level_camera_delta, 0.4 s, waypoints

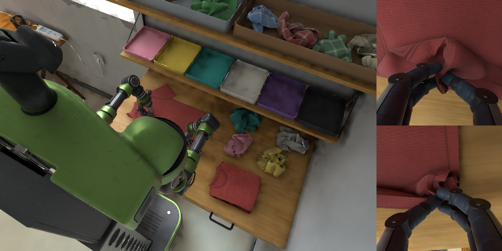R 34 1216 591, -10 98 -18, 87 -1 -50, 0, tips 0 -6 145, 12 5 146, -12 4 146. L -236 1208 781, -5 99 -9, 92 1 -39, 0, tips 0 10 144, 12 -4 146, -12 -3 146. Base. Camera 2017, 1 86 50, 100 -1 0

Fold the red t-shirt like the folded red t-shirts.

R493484489508500496500t500531479i500477486m500477487 L487456475502500498500t500471482i500522487m500524486 B500500500
